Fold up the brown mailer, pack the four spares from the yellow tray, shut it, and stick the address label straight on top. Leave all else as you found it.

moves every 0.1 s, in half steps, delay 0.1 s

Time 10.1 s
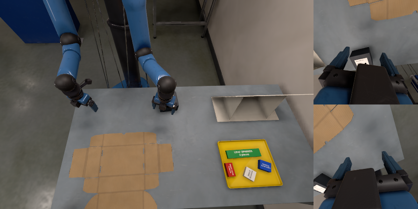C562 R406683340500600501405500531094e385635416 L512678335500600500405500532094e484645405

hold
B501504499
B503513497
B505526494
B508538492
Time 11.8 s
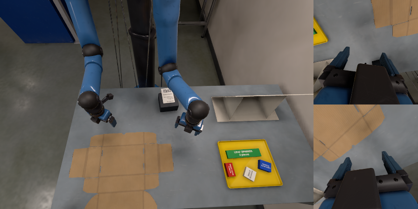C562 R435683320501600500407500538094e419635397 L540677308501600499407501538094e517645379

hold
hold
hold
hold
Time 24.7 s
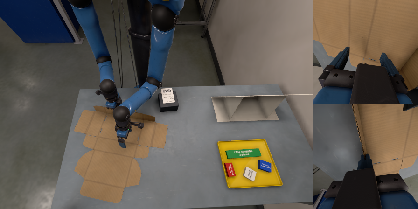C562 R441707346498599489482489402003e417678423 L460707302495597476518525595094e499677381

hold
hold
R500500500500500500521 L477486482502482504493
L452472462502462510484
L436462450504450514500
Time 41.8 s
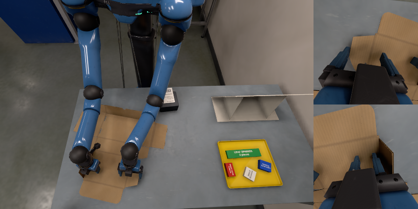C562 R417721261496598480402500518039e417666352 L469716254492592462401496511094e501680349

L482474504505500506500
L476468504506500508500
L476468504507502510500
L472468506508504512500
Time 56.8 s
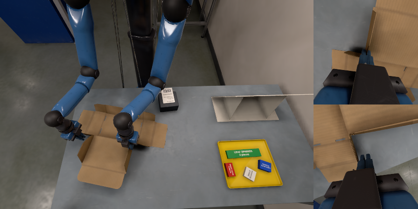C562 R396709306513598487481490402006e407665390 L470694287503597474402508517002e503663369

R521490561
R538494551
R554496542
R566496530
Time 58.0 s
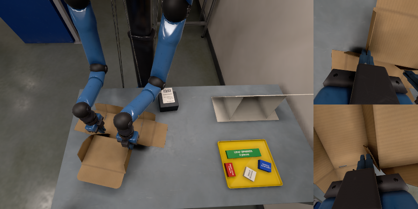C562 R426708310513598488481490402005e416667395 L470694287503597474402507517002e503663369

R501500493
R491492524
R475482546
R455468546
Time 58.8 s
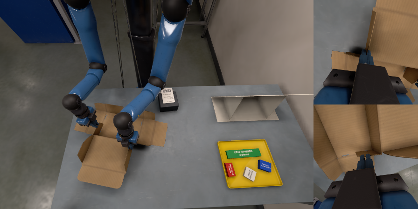C562 R415700319514598487481490402006e414669402 L470694287503597474402507517002e503663369

hold
L501504502
hold
hold
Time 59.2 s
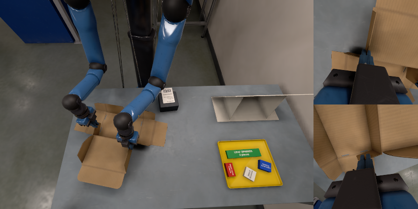C562 R416700318513598487481490402006e414669401 L470694287503597474402507517002e503663369

R496496521499500503500
R491494548499500503504
R486492572499500503500
R484490591498500505507
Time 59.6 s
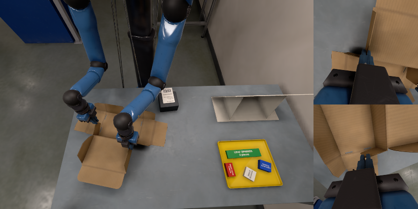C562 R414699328512598486481489402006e414671410 L470694287503597475402507517002e503663369

R481488609496500506500
R479486619496500506504
R477488624498502505500
R477496620501500506503
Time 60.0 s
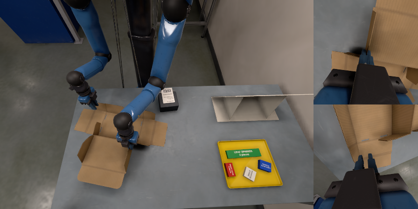C562 R409696354507598483481485403017e417671435 L470694287503597474402507517002e503663369

R483532593501500506500
R489568558
R494576527502500504500
R496562502501500502515
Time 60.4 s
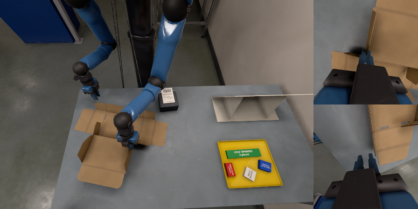C562 R406705368505599484482485403020e422667451 L470694288503597474402507517002e503663369

R488528473
R480496450500500500521
R489482452
R506482460499500503526
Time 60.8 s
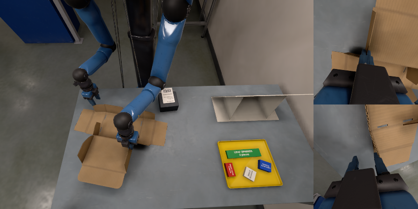C562 R404709360504599484482485403055e421669445 L470694287503597475402507516002e503663369

R521494458
R531502453500500500517
R545502462
R554500478
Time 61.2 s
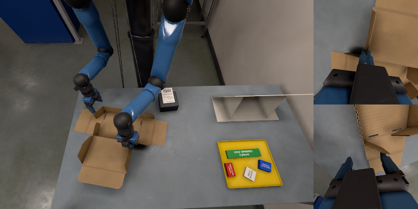C562 R409709352503599484482485403085e418670439 L470694287503597474402507516002e503663369

R553500487
R551500490499500498485
R551498492
R552496490499500498460
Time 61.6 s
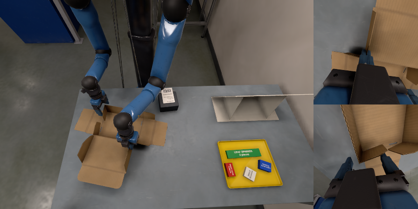C562 R422709349503599484482485403085e415671436 L470694287503597474402507517002e503663369

R552496490500500500460
R547496492500500500460
R533498496499500498460
R522500499499498498460
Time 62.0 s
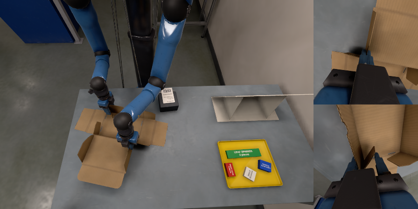C562 R432708347503599483481484403046e414671433 L470694287503597474402507518002e503663369

R511502500500498500490
R502502499500500500468
hold
hold
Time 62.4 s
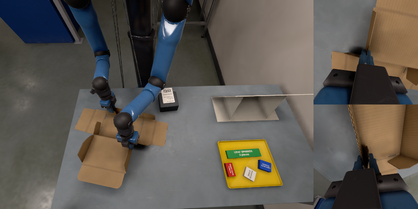C562 R433708347503599484482484403034e413671432 L470694287503597474402507517002e503663369

R500500500
hold
hold
R501500497499500498510
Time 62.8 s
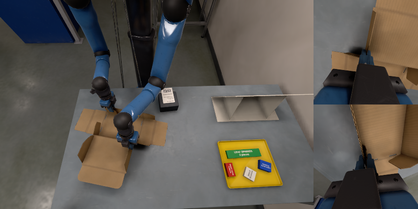C562 R433708348503599484482485403012e413671432 L470694287503597474402508517002e503663369

hold
hold
hold
hold
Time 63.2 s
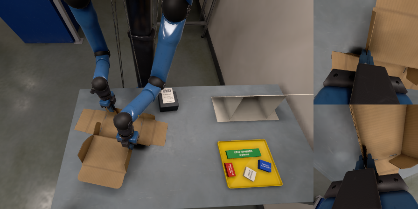C562 R433708347504599484481485403020e414671432 L470694287503597474402508517002e503663369

hold
R499498498500500500522
R499484498
R500468500500500500530
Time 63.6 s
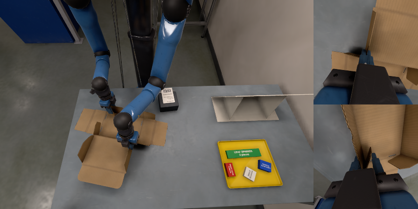C562 R433707347504599484481485403045e414671432 L470694287503597475402507517002e503663369

R497454497
R493450494
R496466495
hold
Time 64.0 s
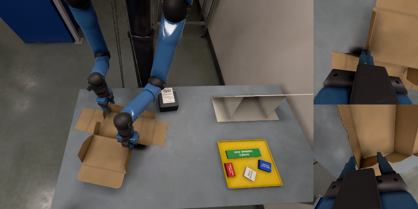C562 R432698346504599484481485403067e415672428 L470694287503597475402507517002e503663369

hold
hold
hold
hold
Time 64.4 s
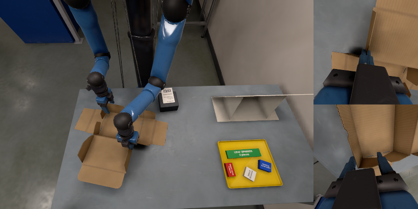C562 R432698346504599484481485403067e415672428 L470694287503597475402507517002e503663369

hold
R482498480504500498509
R461498458506498495521
R452498447506498493500
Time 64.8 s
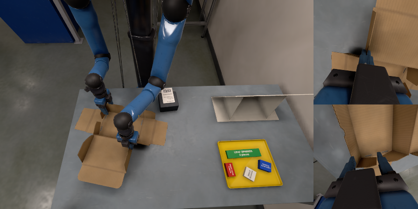C562 R428697342506599486482488402067e416672423 L470694288503597475402507517002e503663369

R450496443502500495527
R459496453500502496500
R469498466
R482510484502500499500
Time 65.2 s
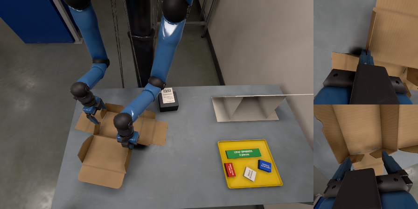C562 R419697331510599488481490402094e415671412 L470694287503597475402507517002e503663369

R494520496506498499500
R500522500509498500500
R500520500507500501482
R501522502507500501500 L501498508
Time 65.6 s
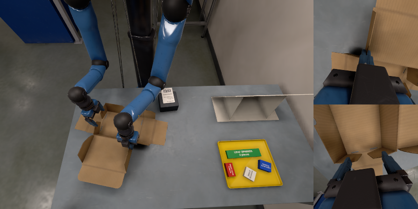C562 R418700331510599493482494402093e415671410 L470694288503597475402507517002e503663369

R502526505506500499466 L503496516
R502528505504500500500 L503496521
R500532504506500499500 L502498519
R499528503 L499500507
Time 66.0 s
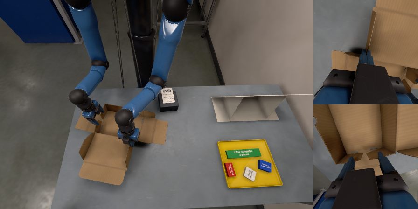C562 R418703331510599497482498402059e415670408 L471693292503597475402507517002e505665372

R500522500
R500522500
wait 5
L498498495500500500520
L498496495
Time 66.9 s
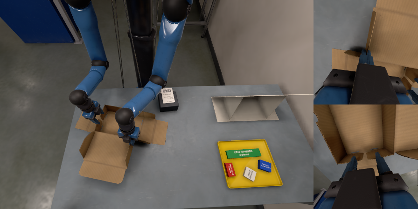C562 R418703331509600497482498402057e415670408 L471693293503597475402507517002e505665372

hold
L499498498500500500524
L501490506
L502482514
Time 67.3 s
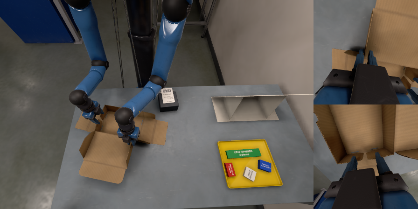C562 R418703331509600497482499402057e415670408 L470692292503597475402507517023e504665372

L507472521
L514466522501500502491
L530464499502500510500
L547474472504500518484
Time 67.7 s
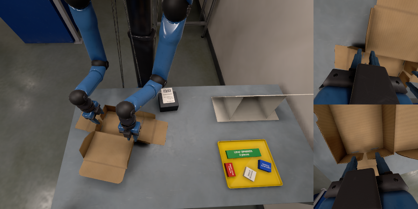C562 R418703331509600497482499402057e415670408 L473685298501597474402505518026e507666374

L549524463507502521500
L544576465510502517488
L534598474508500512500
L526598480505500511500
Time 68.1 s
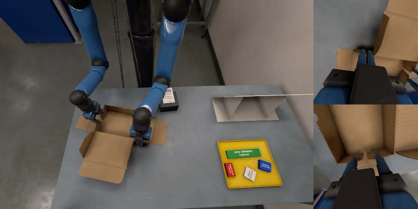C562 R418703331509600497482499402057e415670408 L484693291487597480402491518007e513666374

L519584485503500507500
L517562490502500505500
L519532518
L521506547500500500503
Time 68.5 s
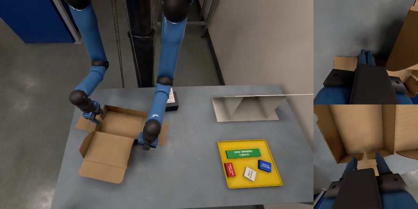C562 R418703331509600497482499402057e415670408 L489709289481597482403484518007e516668377

L514494560500500500503
L500492564500500500503
L480494562500500500503
L462496561502500499503
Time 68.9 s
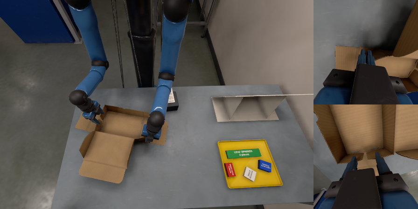C562 R418703331509600497482499402056e415670408 L491707301481596482403484518007e518670387

L446498551502500499497
L437500535
L438502519
L444502503
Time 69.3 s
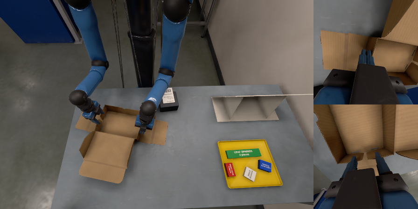C562 R418703331509600497482499402057e415670408 L478706313482597481403485518004e518671395

L448502491
R502520499502498499500 L448504482
L455504472
L464504468
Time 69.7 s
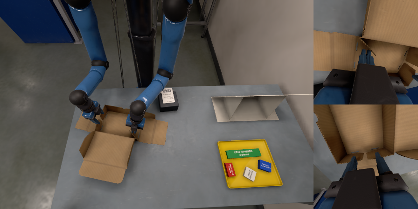C562 R418703331509600497482499402057e415670408 L469707312482597482403485518004e515671391

L480504476
L493502490
hold
hold
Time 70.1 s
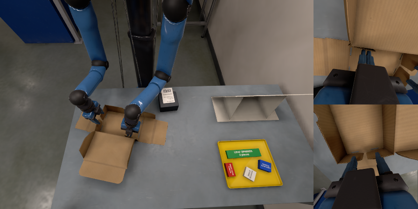C562 R418703331509600497482499402057e415670408 L464707308481597482403485518004e512670386

hold
hold
L498504495
L499504494
hold
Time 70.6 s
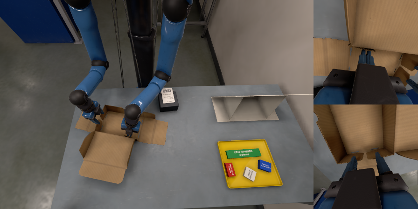C562 R418703331509600497482499402057e415670408 L464707308481597482403484518004e512670386

L499502494
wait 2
L517494512
L537484529
L555472524
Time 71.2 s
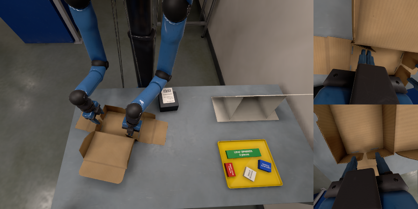C562 R418703331509600497482499402057e415670408 L468705311481597482403484518004e514670390

L562464512
L558472527500500500500
L551484554497500499500
L554488577
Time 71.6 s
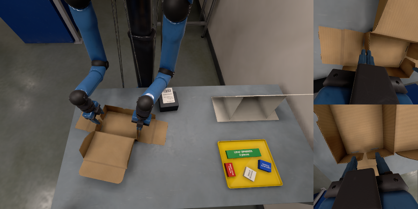C562 R418703331509600497482499402057e415670408 L481699319481596480403484518004e520672399

L560488589497498499500
L562486595496498502500
L562490593496500502500
L548522573496500500500
